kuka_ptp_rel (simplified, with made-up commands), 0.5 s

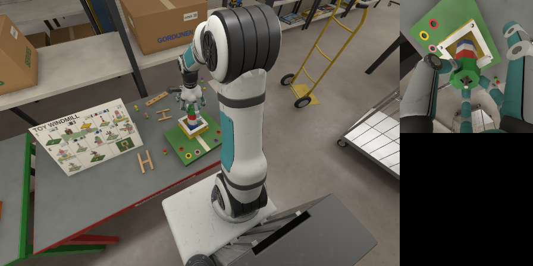R joints 9 18 113 -1 48 71, 534 -77 253, 0 -2 -100, 19 -98 2, 43, tips 0 -29 146, 89 -29 145, 17 24 147, -18 24 147, -94 -30 144. Torso joints 734. Base. Camera 5 154 888, 49 -25 -83, -46 -89 0

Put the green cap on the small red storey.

PTP_REL {A1 -0.03, A2 -0.04, A3 0.07, A4 0.00, A5 -0.05, A6 -0.23}
GRIP(57.5)
SET_thumb({thumb_x 0.0, thumb_y -17.4, thumb_z 4.1})
SET_index({index_x 8.3, index_y -3.1, index_z -5.1})
SET_middle({middle_x 11.2, middle_y 14.4, middle_z 4.3})
SET_ring({ring_x -11.0, ring_y 12.8, ring_z 3.4})
SET_little({little_x -7.2, little_y -2.1, little_z -5.1})
